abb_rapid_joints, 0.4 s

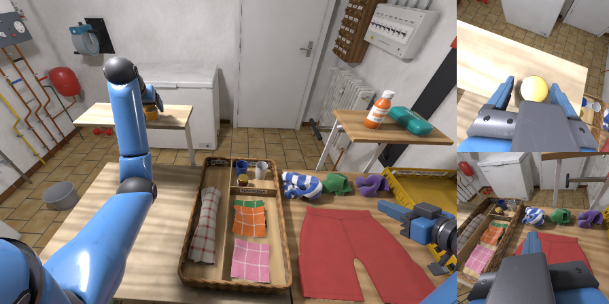R joints 39 16 131 57 -105 -32, 511 -333 287, 75 43 -50, 50 -86 0, 0. L joints 21 56 94 1 -112 -1, 688 445 402, 58 20 -79, 33 -94 0, 76. Torso joints 627. Base. Head 13 41. Camera 113 18 761, 73 16 -66, 22 -98 0
T_ROB_R: MoveAbsJ [39.0,16.0,130.9,56.7,-104.6,-32.1], vmax, fine, tool0;
T_ROB_R: g_MoveTo 0.0;
T_ROB_L: MoveAbsJ [21.0,56.5,93.7,1.1,-112.4,-0.8], vmax, fine, tool0;
T_ROB_L: g_MoveTo 75.9;
Set_torso [627.1];
Set_base [0.0,0.0,0.0];
Set_head [12.6,41.2];

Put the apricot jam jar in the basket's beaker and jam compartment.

T_ROB_R: g_MoveTo 3.0;
T_ROB_L: MoveAbsJ [20.9,56.6,91.7,0.8,-111.7,-1.0], vmax, fine, tool0;
Set_base [0.0,0.2,0.0];
